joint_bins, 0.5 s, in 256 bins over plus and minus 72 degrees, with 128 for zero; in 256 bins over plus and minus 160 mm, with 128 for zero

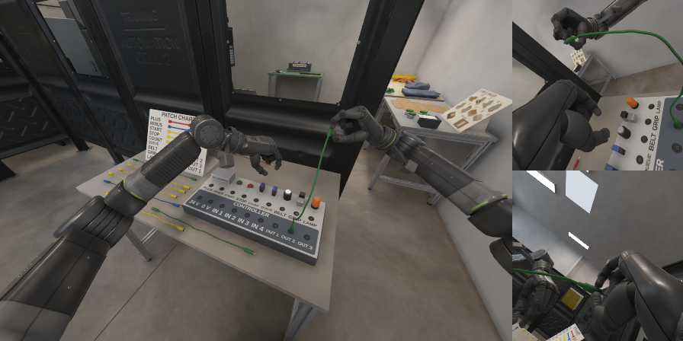R joints 77 53 -65 70 7 66 81, 551 -201 1186, 22 94 -27, -7 29 95, 2, tips 18 34 107, 19 56 108, 7 45 62, -10 43 56, -22 42 51. L joints 75 22 -53 92 82 -62 -16, 525 -47 1066, 17 -31 -93, -25 90 -35, 13, tips 15 -27 124, 15 -66 125, 6 -44 74, -10 -40 66, -21 -39 59. Torso joints 278. Base. Head 0 34. Camera 108 -1 1382, 79 0 -61, 0 -100 0

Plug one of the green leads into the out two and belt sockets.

137 122 110 124 118 125 165 1 128 128 128 128 128 128 128 128 128 128 128 128 128 128 128 127 126 133 137 121 150 99 33 128 128 128 128 128 128 128 128 128 128 128 128 128 128 128 128 128 128 128 128 128
